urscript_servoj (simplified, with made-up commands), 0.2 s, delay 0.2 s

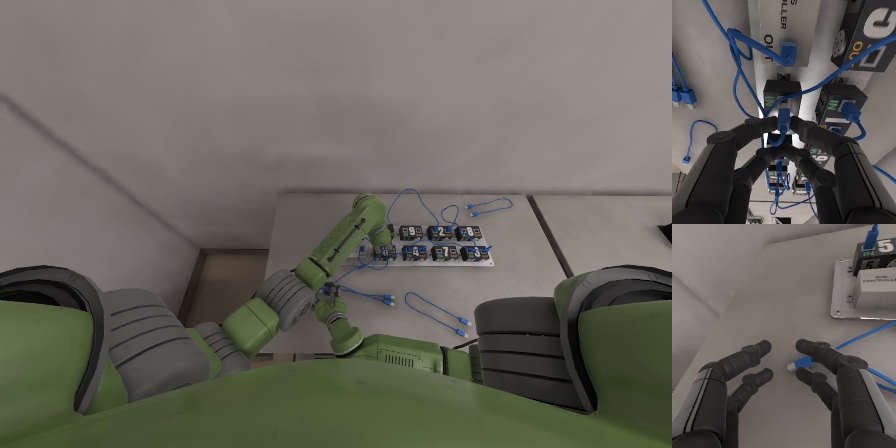R joints -81 -46 31 95 -30 -66 -162, 281 53 58, 69 34 -64, 26 -94 -23, 26, tips 18 -21 147, 18 21 147, -18 21 147, -18 -21 146. L joints -39 -3 55 41 45 -95 -112, 435 -178 96, 1 -36 -93, 100 3 0, 6, tips 19 10 145, 18 -12 143, -18 -5 147, -18 4 147. Torso joints 810. Base. Head 0 60. Camera 98 -1 839, 49 0 -87, 0 -100 0
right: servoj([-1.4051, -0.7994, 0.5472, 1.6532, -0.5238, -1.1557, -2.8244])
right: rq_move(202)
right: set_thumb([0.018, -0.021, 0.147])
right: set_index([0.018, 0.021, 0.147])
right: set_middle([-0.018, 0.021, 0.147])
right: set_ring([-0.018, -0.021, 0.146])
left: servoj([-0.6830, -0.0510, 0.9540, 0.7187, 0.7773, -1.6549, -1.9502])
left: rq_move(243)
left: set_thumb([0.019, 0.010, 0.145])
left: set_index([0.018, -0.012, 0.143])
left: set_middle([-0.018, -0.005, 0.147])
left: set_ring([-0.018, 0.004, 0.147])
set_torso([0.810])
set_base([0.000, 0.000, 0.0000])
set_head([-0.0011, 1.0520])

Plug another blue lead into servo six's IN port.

right: servoj([-1.4035, -0.7999, 0.5470, 1.6535, -0.5240, -1.1539, -2.8258])
right: set_thumb([0.018, -0.021, 0.146])
right: set_middle([-0.018, 0.021, 0.146])
right: set_ring([-0.018, -0.020, 0.146])
left: servoj([-0.6890, -0.0026, 0.9283, 0.6809, 0.7791, -1.6678, -1.9636])
left: rq_move(255)
left: set_thumb([0.019, -0.017, 0.128])
left: set_index([0.018, 0.023, 0.121])
left: set_middle([-0.018, 0.038, 0.112])
left: set_ring([-0.018, -0.039, 0.111])
set_base([0.000, 0.000, -0.0001])
set_head([-0.0032, 1.0525])
